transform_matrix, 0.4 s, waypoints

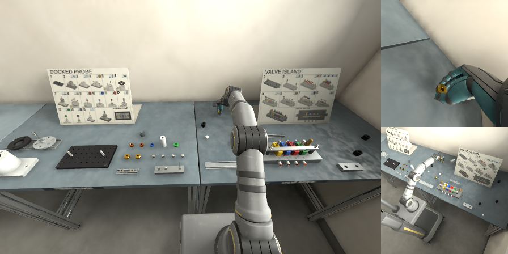R 688 -40 29, 0 0 -100, 100 4 0, 18, tips 12 25 105, 18 56 106, 3 56 105. Base. Camera 23 156 551, 72 -2 -70, -3 -100 0
matrix: -0.043 0.999 -0.001 0.688 0.999 0.043 -0.005 -0.040 -0.005 -0.002 -1.000 0.029; gripper: 0.018; thumb: 0.012 0.025 0.105; index: 0.018 0.056 0.106; middle: 0.003 0.056 0.105
base: 0.000 0.000 0.000

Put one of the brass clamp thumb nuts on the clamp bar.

matrix: -0.387 0.922 0.002 0.628 0.922 0.387 -0.007 -0.096 -0.007 0.000 -1.000 0.073; gripper: 0.003; thumb: 0.014 0.037 0.102; index: 0.018 0.047 0.104; middle: 0.003 0.052 0.104
